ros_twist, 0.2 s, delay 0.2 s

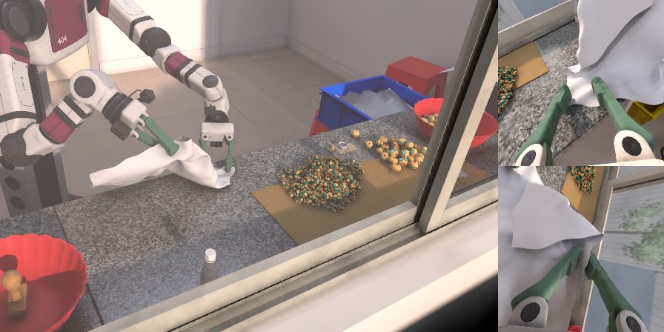R 533 -343 902, 85 -5 -53, 46 -44 77, 1. L 593 -174 769, 29 -87 -40, -95 -32 0, 36. Camera 845 -1125 1433, -15 82 -56, 97 23 8

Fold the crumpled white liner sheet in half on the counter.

right_twist: {linear: {x: -0.046, y: 0.049, z: -0.068}, angular: {x: -0.25, y: -0.30, z: -0.12}}
right_gripper: {position: 0.000}
left_twist: {linear: {x: -0.002, y: -0.003, z: -0.004}, angular: {x: 0.00, y: 0.00, z: 0.00}}
left_gripper: {position: 0.036}
